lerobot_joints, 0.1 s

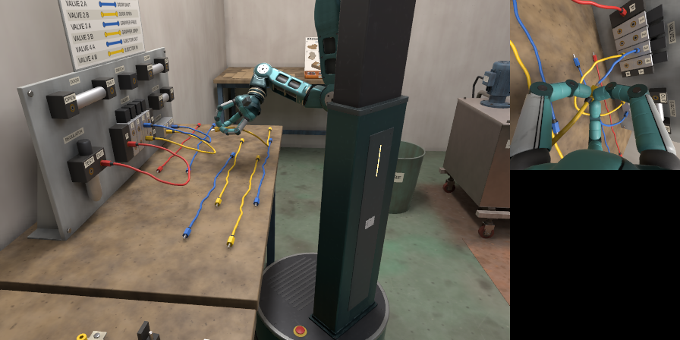R joints -24 -18 126 49 -104 11, 267 264 935, 33 79 -51, 89 -8 45, 9, tips 0 -15 137, 5 3 137, -15 9 136. Torso joints 735. Base. Camera -690 864 1290, 71 -56 -42, -62 -78 -2
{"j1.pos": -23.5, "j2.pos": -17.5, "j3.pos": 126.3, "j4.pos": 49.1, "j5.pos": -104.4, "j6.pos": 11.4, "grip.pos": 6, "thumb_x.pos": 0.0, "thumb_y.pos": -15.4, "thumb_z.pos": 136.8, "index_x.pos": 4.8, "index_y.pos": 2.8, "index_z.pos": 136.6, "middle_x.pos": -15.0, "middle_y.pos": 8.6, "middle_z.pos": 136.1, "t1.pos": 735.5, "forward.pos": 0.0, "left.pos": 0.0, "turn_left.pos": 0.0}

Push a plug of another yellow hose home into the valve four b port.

{"j1.pos": -23.4, "j2.pos": -15.0, "j3.pos": 124.8, "j4.pos": 52.0, "j5.pos": -101.6, "j6.pos": 20.0, "grip.pos": 0, "thumb_x.pos": 0.0, "thumb_y.pos": -7.4, "thumb_z.pos": 130.9, "index_x.pos": 2.7, "index_y.pos": 0.7, "index_z.pos": 135.0, "middle_x.pos": -6.9, "middle_y.pos": 0.6, "middle_z.pos": 129.1, "t1.pos": 735.5, "forward.pos": -0.1, "left.pos": 0.0, "turn_left.pos": 0.0}
